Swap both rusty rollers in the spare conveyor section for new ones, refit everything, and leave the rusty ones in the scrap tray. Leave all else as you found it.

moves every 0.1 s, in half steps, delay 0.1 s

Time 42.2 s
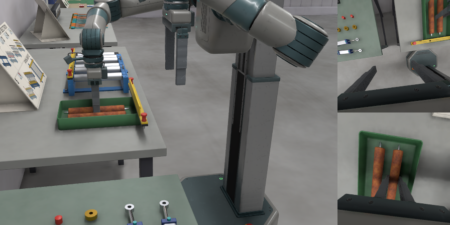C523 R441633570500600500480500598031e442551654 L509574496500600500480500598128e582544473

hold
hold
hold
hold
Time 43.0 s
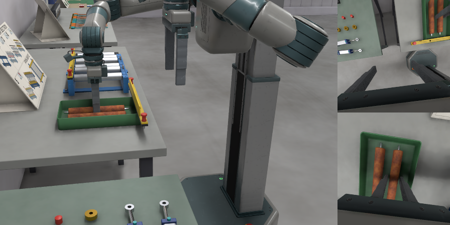C523 R441628570500600500480500598041e441546655 L509575496500600500480500598128e582544473

R491390565
R482424610
R475462644
R472484661
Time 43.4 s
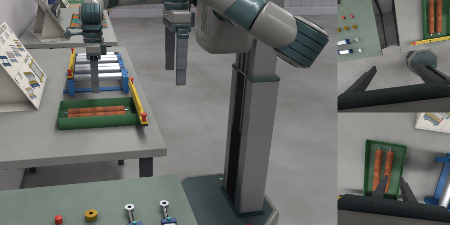C523 R439612578499600500480500598041e438538664 L509575496500600500480500598128e582544473

R472496665
R474500664
R474500664
R472500665
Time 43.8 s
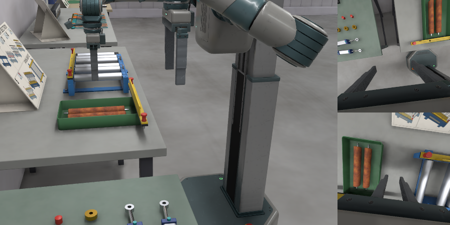C523 R434610604499600499480501598041e433536690 L509574496500600500480500598128e582545473

R472502667
R472502667
R472502667e533496650
R472500665e545494645
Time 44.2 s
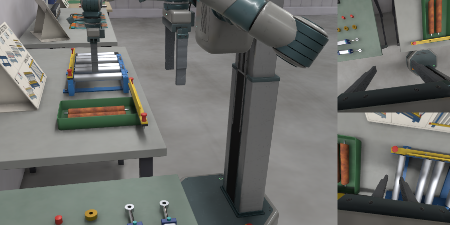C523 R429610632499600499480501598041e435537717 L509574496500600500480500598128e582545473

R472498663e550494639
R474498662e560496638
R474498662
R472498665
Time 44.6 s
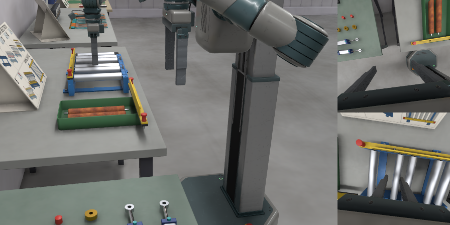C523 R424610659500600499480501598041e443536742 L509574496500600500480500598128e582545473

R472498663
R472498663
R472498663
R472498663e581498588
